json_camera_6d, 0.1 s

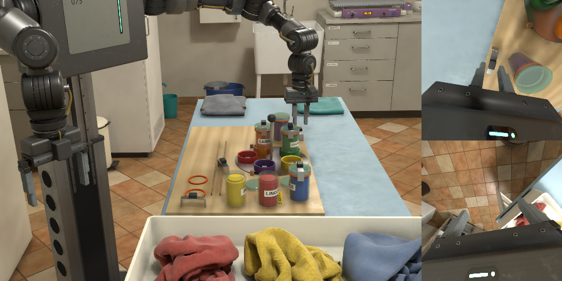R -310 99 1039, 4 93 36, 68 -29 68, 110. L 318 -69 1805, 4 93 36, -100 5 -2, 28. Base. Camera 1522, -4 -93 -36
{"right": {"position": [-0.310, 0.099, 1.039], "rotation": [-0.736, -0.219, 0.640, 0.676, -0.288, 0.679], "gripper": 0.110}, "left": {"position": [0.318, -0.069, 1.805], "rotation": [0.033, 0.356, -0.934, -0.999, 0.046, -0.018], "gripper": 0.028}, "base": [0.000, 0.000, 0.000]}

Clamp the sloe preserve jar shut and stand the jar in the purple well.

{"right": {"position": [-0.310, 0.099, 1.039], "rotation": [-0.736, -0.219, 0.640, 0.676, -0.288, 0.679], "gripper": 0.110}, "left": {"position": [0.318, -0.063, 1.808], "rotation": [0.025, 0.357, -0.934, -0.999, 0.042, -0.010], "gripper": 0.028}, "base": [0.000, 0.000, 0.000]}
